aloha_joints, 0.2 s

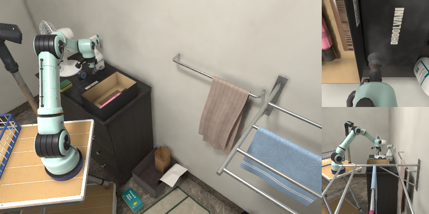R joints -86 40 3 87 -2 54 30, 356 551 168, 0 0 -100, -85 52 0, 40. Camera 673 -676 1068, 7 69 -72, 99 -10 -1
[-1.498, 0.693, 0.044, 1.516, -0.034, 0.938, 0.532, 1.00]

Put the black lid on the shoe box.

[-1.548, 0.784, 0.057, 1.419, -0.047, 0.942, 0.595, 1.00]
